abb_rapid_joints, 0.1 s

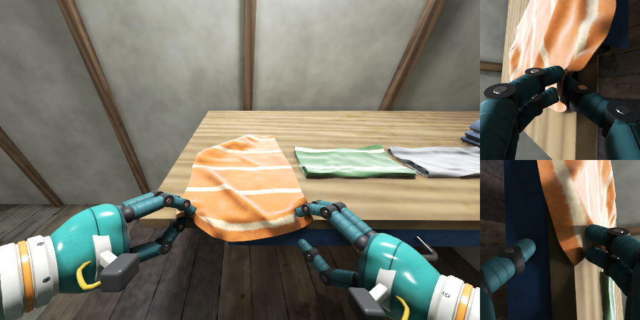R joints 66 56 -122 126 -49 -68 136, 372 -118 813, 79 50 -36, 42 -1 91, 46, tips 0 -32 145, 12 31 147, -12 32 147. L joints -3 33 -28 129 -161 34 -158, 382 98 844, 74 -55 -39, -47 0 -88, 0, tips 0 7 146, 12 -4 147, -12 -6 147. Torso joints 487. Base. Head 0 32. Camera 198 0 1066, 85 0 -53, 0 -100 0
T_ROB_R: MoveAbsJ [65.7,55.5,-122.0,125.6,-48.8,-68.1,136.3], vmax, fine, tool0;
T_ROB_R: g_MoveTo 46.3;
T_ROB_R: Set_thumb [0.0,-32.1,145.3];
T_ROB_R: Set_index [11.5,30.9,146.6];
T_ROB_R: Set_middle [-11.5,31.6,146.6];
T_ROB_L: MoveAbsJ [-3.5,33.2,-27.6,128.5,-161.5,34.5,-157.9], vmax, fine, tool0;
T_ROB_L: g_MoveTo 0.0;
T_ROB_L: Set_thumb [0.0,7.1,146.4];
T_ROB_L: Set_index [11.5,-4.0,147.2];
T_ROB_L: Set_middle [-11.5,-6.0,147.0];
Set_torso [487.1];
Set_base [0.0,0.0,0.0];
Set_head [-0.1,32.0];

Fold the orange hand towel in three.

T_ROB_R: MoveAbsJ [66.5,55.7,-121.2,124.5,-47.9,-66.4,136.9], vmax, fine, tool0;
T_ROB_R: g_MoveTo 47.0;
T_ROB_R: Set_thumb [0.0,-32.7,145.3];
T_ROB_R: Set_index [11.5,31.6,146.5];
T_ROB_R: Set_middle [-11.5,32.2,146.6];
T_ROB_L: Set_thumb [0.0,-8.6,138.3];
T_ROB_L: Set_index [11.5,8.6,141.0];
T_ROB_L: Set_middle [-11.5,5.6,141.2];
Set_base [0.1,0.0,0.0];
Set_head [-0.1,31.9];
